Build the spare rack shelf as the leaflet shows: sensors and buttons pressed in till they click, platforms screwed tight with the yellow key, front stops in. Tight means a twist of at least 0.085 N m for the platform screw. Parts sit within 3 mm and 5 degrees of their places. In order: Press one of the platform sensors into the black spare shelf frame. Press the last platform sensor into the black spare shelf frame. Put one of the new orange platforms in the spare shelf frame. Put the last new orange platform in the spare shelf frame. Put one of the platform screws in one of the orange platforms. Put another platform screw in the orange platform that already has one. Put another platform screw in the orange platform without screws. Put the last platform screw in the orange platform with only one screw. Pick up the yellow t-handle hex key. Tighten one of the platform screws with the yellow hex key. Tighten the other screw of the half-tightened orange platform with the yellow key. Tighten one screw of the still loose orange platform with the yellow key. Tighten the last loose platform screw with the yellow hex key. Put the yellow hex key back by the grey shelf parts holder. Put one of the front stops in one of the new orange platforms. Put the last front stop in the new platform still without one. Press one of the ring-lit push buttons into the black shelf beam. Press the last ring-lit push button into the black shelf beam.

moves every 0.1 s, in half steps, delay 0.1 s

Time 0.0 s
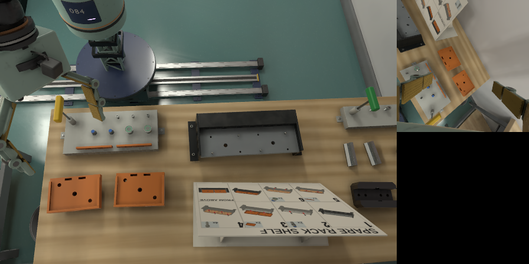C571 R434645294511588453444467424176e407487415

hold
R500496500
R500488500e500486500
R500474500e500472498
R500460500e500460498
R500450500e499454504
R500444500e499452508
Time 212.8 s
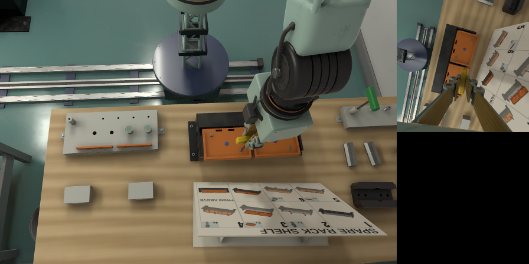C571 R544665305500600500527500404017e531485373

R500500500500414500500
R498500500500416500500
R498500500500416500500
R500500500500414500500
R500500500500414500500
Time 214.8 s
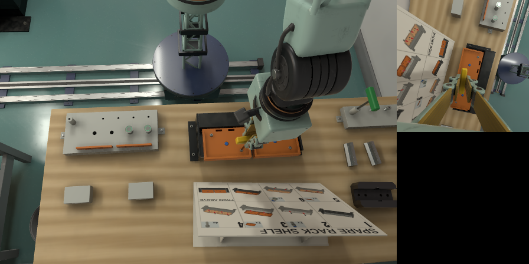C571 R544665305500600500478500597017e531485373

R500498498500414500500
R500500500500414500500
R500502502500422500500
R500506500500452500500
R500512500
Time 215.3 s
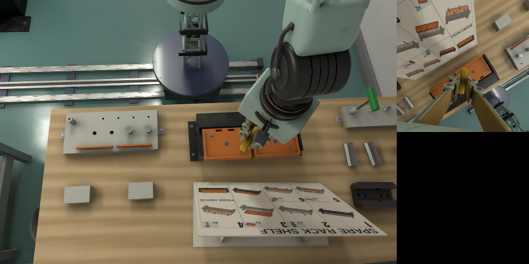C571 R544666305500600500418500557017e531485373

hold
R500504500
R500500500
hold
R500500498502506500500
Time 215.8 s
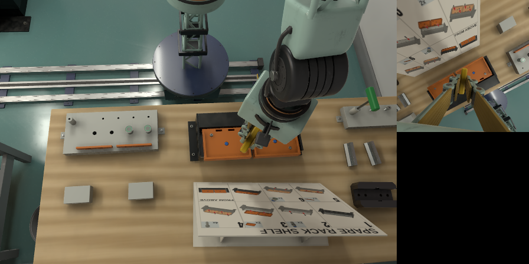C571 R544667305500600500417500555017e531486372

R500500500500536500500
R502500500500566502500
R500500502500582502500
R498500502500582500500
R498500500502582498500
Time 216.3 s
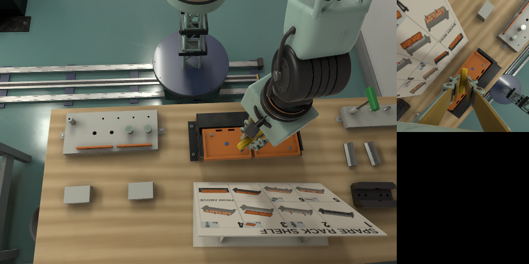C571 R544667305499600500451500587017e532486372

R500500500502582500500
R500500500502582502500
R500500502500584502500
R498500502500584500500
R500500502500584500500
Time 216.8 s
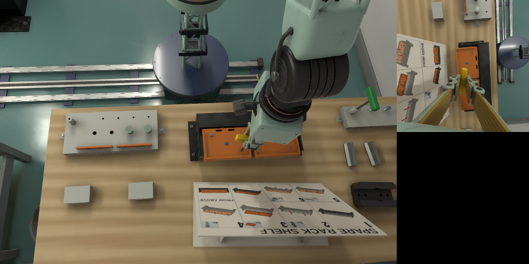C571 R544667305500600500523500597017e532486372

R500500498504582503500
R500500500502582502500
R500500500502584502500
R500500502500584500500
R500500502500584500500
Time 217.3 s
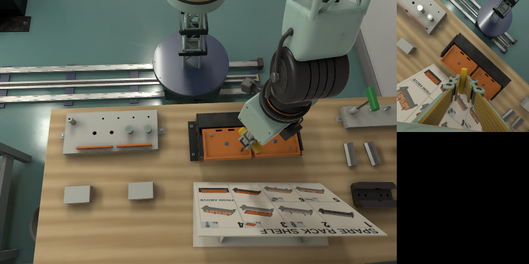C571 R544667305500600500584500555017e532486372

R498500502500582500500
R500500500502582502500
R500500498504584503500
R502500500502584502500
R500500500500584502500
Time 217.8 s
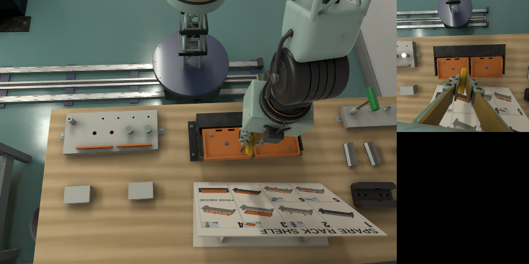C571 R544667305500600502598501482017e531486371

R498500502498582500500
R500500498502584500500
R500500502500584500500
R499500504498582502500
R500500502500582502500
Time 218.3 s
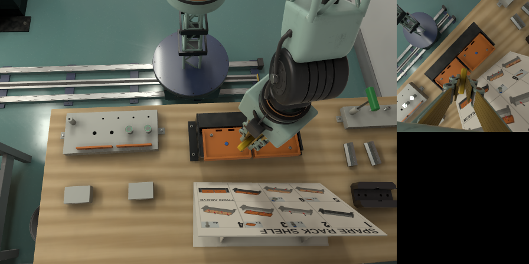C571 R544667305500600500560500420017e531486371

R500500498504584501500
R500500498504584501500
R500500502500584502500
R500500502498584502500
R500500502500584502500
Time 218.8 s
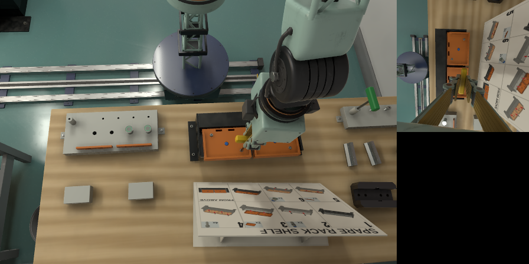C571 R544667305500600500488500401017e531486372

R498500500502582500500
R498500500502582500500
R498500500502584500500
R500500498504584503500
R500500500502576502500
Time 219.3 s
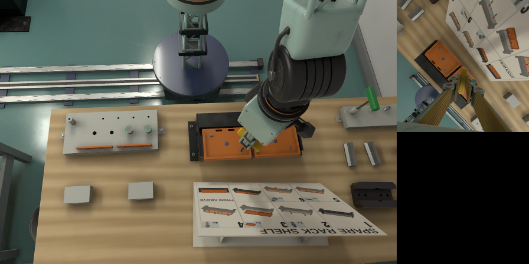C571 R544667305501600500423501436017e531486372

R500494502
R500488502500500500500
R500488500502458500500
R500494498502430500500
R500502502500416500500
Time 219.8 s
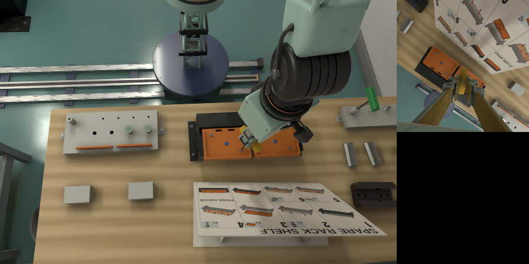C571 R544665305500600501419501441017e531485372

R500500502498416500500
R500500500498416500500
R500500500500416500500
R500500500500416500500
R500498500500416500500
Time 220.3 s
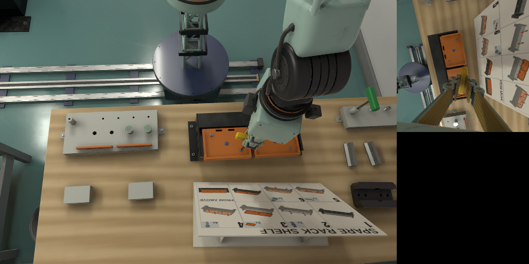C571 R544666305500600500483500401017e531485373

R500498500500414500500
R500500500500414500500
R500500500500414500500
R500500500500416500500
R500500500500416500500
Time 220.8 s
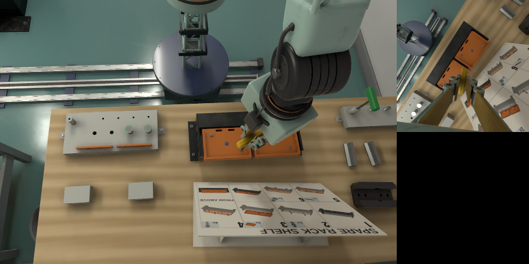C571 R544666305500600500557500418017e531485373

R500500500500414500500
R500500500500414500500
R500498500500414500500
R500500500500414500500
R500500500500414500500
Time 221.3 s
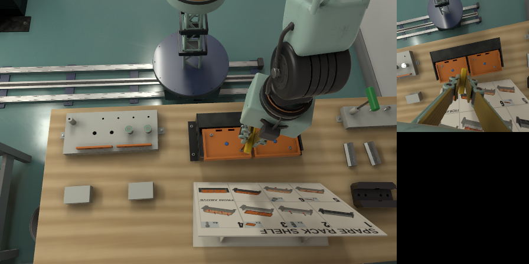C571 R544665305500600500598500481017e531485373

R498500500500416500500
R498498498500416500500
R500500498500414500500
R500500500500414500500
R500500500500414500500
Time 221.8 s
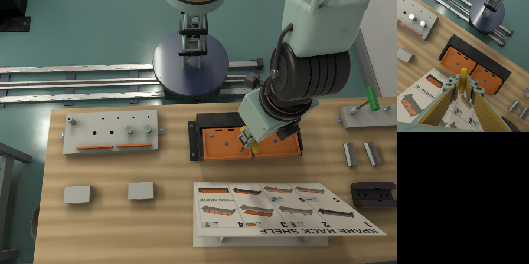C571 R544666305500600500584500555017e531485373

R500500500500414500500
R500500500500414500500
R500500500500416500500
R500498500500416500500
R502500500500414500500
